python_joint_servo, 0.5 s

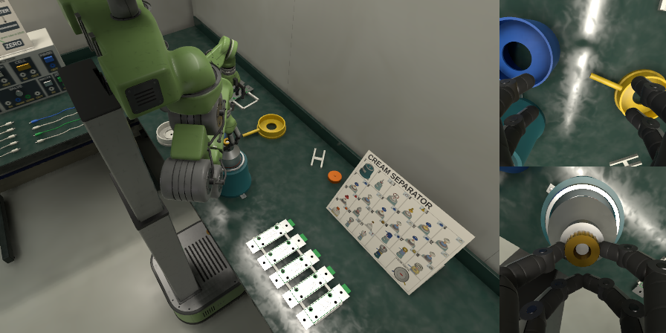R joints -50 -62 87 90 116 152 -140, 239 -9 1036, 0 0 -100, 60 -80 0, 27, tips 19 -21 146, 18 22 145, -18 4 145, -18 -6 145. L joints 8 -39 84 65 125 141 -52, 415 245 1001, -1 1 -100, 98 18 0, 94, tips 18 55 147, 18 -55 147, -18 -55 146, -18 55 146. Torso joints 824. Base. Camera -136 -773 1919, 34 54 -77, 83 -55 -2
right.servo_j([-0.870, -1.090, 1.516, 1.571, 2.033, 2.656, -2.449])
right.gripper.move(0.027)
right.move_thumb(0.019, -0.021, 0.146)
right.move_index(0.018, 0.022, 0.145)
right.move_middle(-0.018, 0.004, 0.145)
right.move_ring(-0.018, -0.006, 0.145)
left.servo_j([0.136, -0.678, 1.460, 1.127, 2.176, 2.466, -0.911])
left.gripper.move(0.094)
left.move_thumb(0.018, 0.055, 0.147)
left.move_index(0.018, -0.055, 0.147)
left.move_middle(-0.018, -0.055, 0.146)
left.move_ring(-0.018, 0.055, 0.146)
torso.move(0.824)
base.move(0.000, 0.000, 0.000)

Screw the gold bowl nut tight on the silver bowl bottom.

right.servo_j([-0.899, -1.023, 1.451, 1.599, 1.957, 2.742, -2.142])
right.gripper.move(0.011)
right.move_thumb(0.019, 0.005, 0.133)
right.move_index(0.018, -0.014, 0.127)
right.move_middle(-0.018, -0.029, 0.121)
right.move_ring(-0.018, 0.028, 0.121)
left.gripper.move(0.095)
left.move_thumb(0.018, 0.056, 0.147)
left.move_middle(-0.018, -0.056, 0.146)
left.move_ring(-0.018, 0.056, 0.146)
